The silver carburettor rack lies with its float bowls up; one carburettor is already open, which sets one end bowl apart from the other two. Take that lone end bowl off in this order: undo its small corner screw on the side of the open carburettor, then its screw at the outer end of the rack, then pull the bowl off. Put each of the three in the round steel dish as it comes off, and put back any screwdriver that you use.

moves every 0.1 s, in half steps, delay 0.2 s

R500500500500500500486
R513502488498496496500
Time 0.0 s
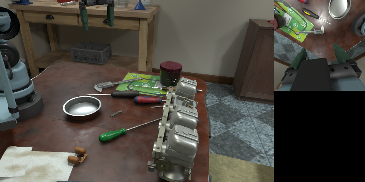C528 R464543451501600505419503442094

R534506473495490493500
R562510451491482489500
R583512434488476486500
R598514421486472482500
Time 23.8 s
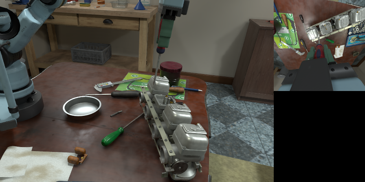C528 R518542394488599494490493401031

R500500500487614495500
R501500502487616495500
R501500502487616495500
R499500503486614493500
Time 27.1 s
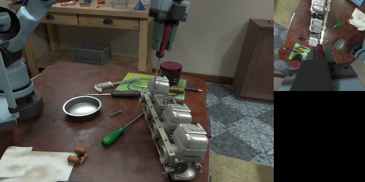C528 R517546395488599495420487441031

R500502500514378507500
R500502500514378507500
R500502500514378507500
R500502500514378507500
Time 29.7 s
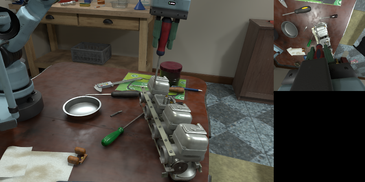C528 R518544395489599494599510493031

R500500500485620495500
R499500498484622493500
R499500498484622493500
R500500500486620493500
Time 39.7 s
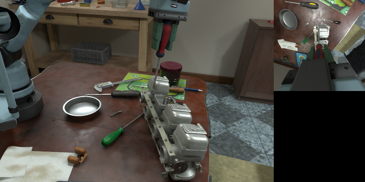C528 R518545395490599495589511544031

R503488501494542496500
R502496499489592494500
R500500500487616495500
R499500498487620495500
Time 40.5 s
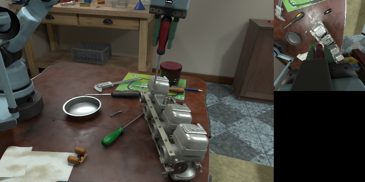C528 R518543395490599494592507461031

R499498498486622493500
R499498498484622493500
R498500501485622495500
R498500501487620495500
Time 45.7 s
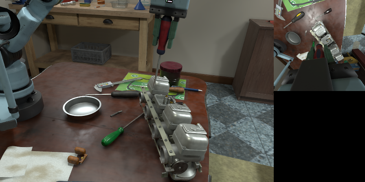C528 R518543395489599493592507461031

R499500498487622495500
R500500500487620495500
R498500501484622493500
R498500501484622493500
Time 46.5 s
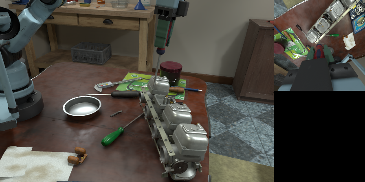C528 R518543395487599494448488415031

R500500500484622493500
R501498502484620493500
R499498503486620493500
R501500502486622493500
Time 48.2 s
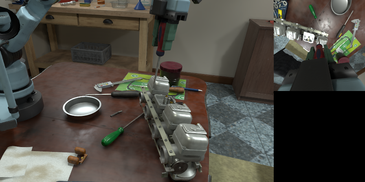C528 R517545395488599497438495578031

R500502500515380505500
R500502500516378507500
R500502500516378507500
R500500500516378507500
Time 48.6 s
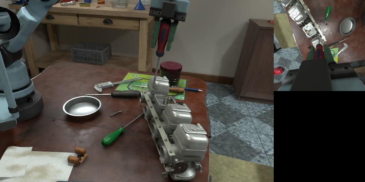C528 R517545395487599496401488509031

R500500500514378507500
R500502500514378507500
R500502500514378507500
R500500500516378507500
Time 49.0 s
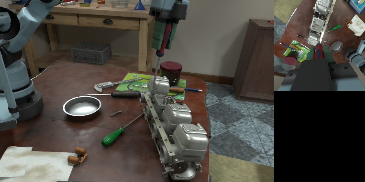C528 R517545395487599495430487430031

R500500500516380507500
R500500500514378507500
R500500500514380507500
R500500500514380507500
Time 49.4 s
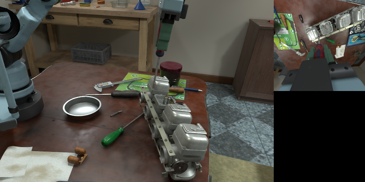C528 R517545395487599494508495400031

R502500499516380507500
R502500499515378505500
R501498502515378505500
R501498502513378505500
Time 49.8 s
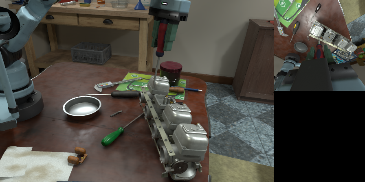C528 R517545395488599494581506441031

R501500502513378505500
R500500500515380505500
R500500500515388505500
R500498500508426503500
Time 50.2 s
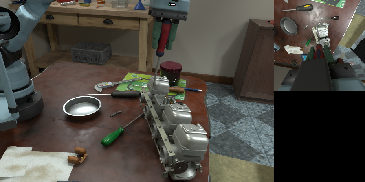C528 R517545395490599494597511524031

R500500500503470501500
hold
R500500500
hold
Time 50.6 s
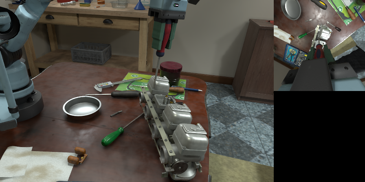C528 R517545395491599495577511563031

R501494502
R503488501
R503486501497526499500
R502492499492570497500
R500498500487606495500
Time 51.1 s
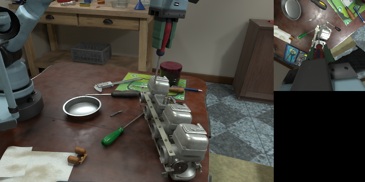C528 R518544395491599495577511562031

R499500498487618495500
R499500498487620495500
R499500498487620495500
R500500500484622493500
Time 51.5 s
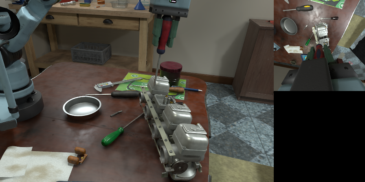C528 R518543395490599494599510503031

R500498500484622493500
R500498500485620495500
R499500498487620495500
R497500499486622493500
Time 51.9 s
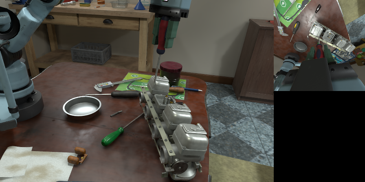C528 R518543395489599493567503426031

R498500501486622493500
R500500500486622493500
R500500500487622495500
R498498501487622495500
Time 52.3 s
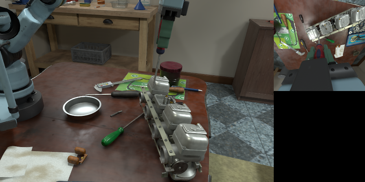C528 R518543395487599494488492401031

R499498503485620495500
R501500502484620493500
R501500502484620493500
R500500500486622493500
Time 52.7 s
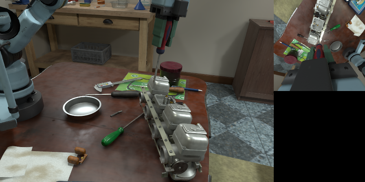C528 R517543395486599496417486446031

R500498500486622493500
R500500500486622493500
R501500502484622493500
R500500500490596496500
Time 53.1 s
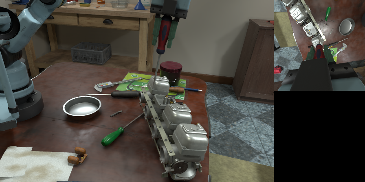C528 R517543395487599497405489528031

R500498500495552498500
hold
hold
hold
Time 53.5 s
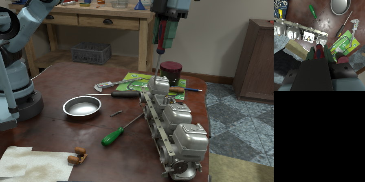C528 R518543395489599497441495581031

R500508500
R498514501500492500500
R497510499505452502500
R497502499510408504500
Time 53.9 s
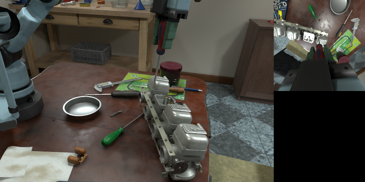C528 R518544395488599497442496581031

R499500498514384507500
R500500500514380507500
R500500500514380507500
R500500500515380505500
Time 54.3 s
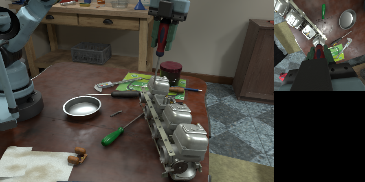C528 R517545395487599497405489530031

R500500500516380507500
R500500500514378507500
R500500500514378507500
R500500500515380505500
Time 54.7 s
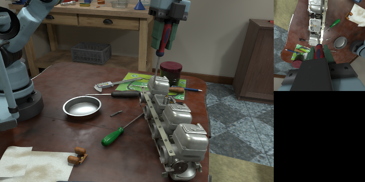C528 R517545395486599496416486447031

R500500500516380507500
R502498499514380507500
R502498499514380507500
R500500500515378505500
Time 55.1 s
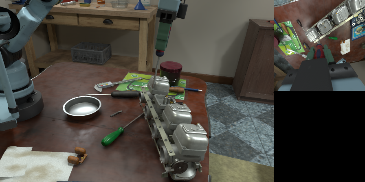C528 R517545395487599494486492401031

R500500500515378505500
R500500500513378505500
R500498500514380507500
R500498500514378507500
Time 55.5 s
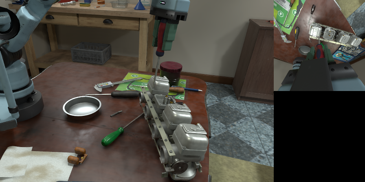C528 R517545395488599494566503425031

R500500500514380507500
R500500500515380505500
R501500502515378505500
R500498500513386505500
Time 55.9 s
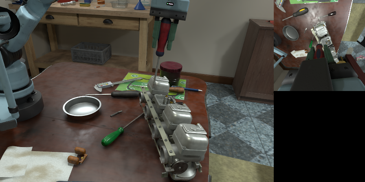C528 R517545395489599494599511502031

R503492501509426505500
R503486501503478501500
R503488501495542498500
R502494499490590496500
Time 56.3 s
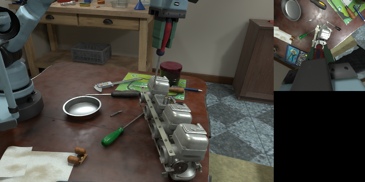C528 R518544395490599495578511562031

R500500500487616495500
R499500498486622493500
R499500498484620493500
R499498498485620495500
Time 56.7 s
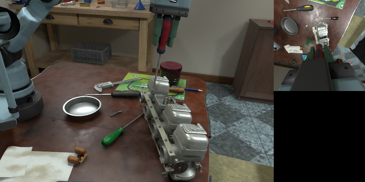C528 R518543395490599494599511503031

R498498501487622495500
R500500500486622493500
R500500500484620493500
R500500500485620495500
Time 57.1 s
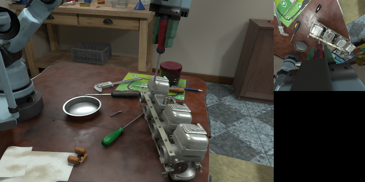C528 R518542395488599494567503426031

R498500501487622495500
R497500499486622493500
R498500501486622493500
R500498500484622493500
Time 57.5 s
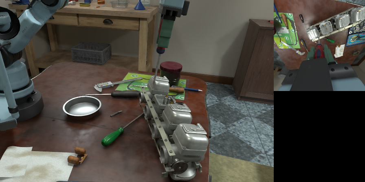C528 R518543395487599494488493401031

R500498500485622495500
R500500500486622493500
R501500502486622493500
R501500502486620493500
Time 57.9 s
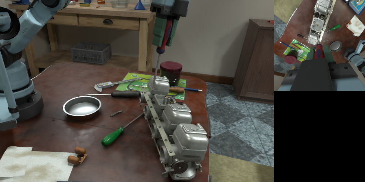C528 R517542395486599495417486446031

R501498502485620495500
R500500500484620493500
R500500500484622493500
R500500500486614493500
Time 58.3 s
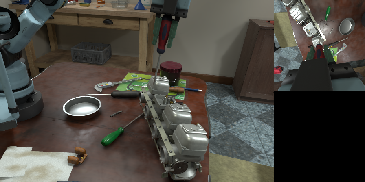C528 R518542395487599497405488529031

R500498500492574497500
hold
hold
R500500500500500500500
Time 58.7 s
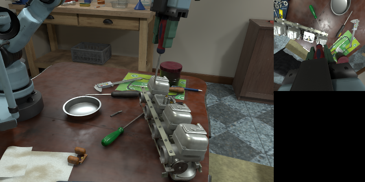C528 R518542395488599497441496581031

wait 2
R498506501
R496512502500492500500
R498512501505452502500
R499504498510408504500
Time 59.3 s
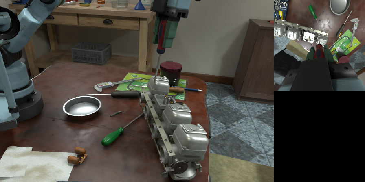C528 R518543395488599497442496581031

R499500498514384507500
R499498498516382507500
R500498500516380507500
R500498500515380505500
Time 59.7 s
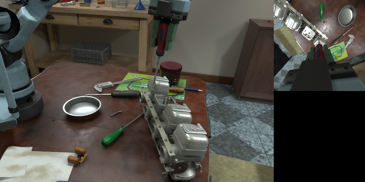C528 R517544395487599496409490540031

R500500500513378505500
R500500500514378507500
R500500500514378507500
R500498500516378507500
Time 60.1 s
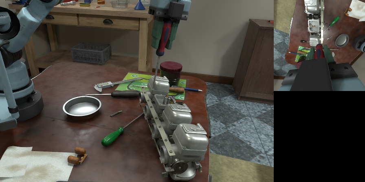C528 R517544395487599496411486457031

R500500500516380507500
R500498500514378507500
R500500500513378505500
R502498499513380505500
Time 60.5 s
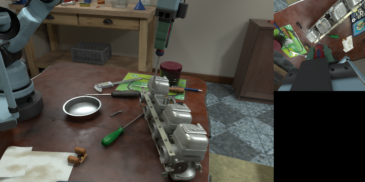C528 R517544395487599494476491403031

R502500499514380507500
R500500500514380507500
R500500500516378507500
R500498500516378507500
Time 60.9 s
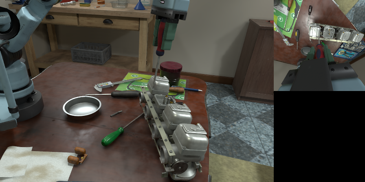C528 R517544395488599493558501418031

R500498500515378505500
R501500502515378505500
R501500502513380505500
R500498500513388505500
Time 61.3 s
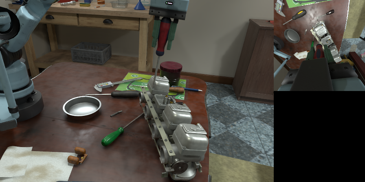C528 R517544395490599494599510492031

R503492501509426505500
R503486501503478501500
R503488501495542498500
R500494500490590496500
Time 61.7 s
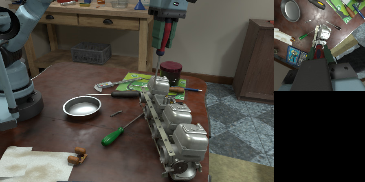C528 R518544395490599495579511560031

R499500498487616495500
R499500498484620493500
R499500498484620493500
R500498500487620495500
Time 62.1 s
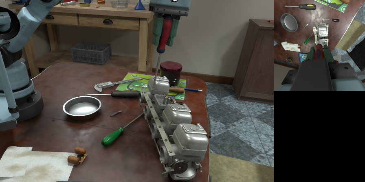C528 R518542395490599494598511514031

R500500500487622495500
R499500498486622493500
R498500501484622493500
R498498501484622493500
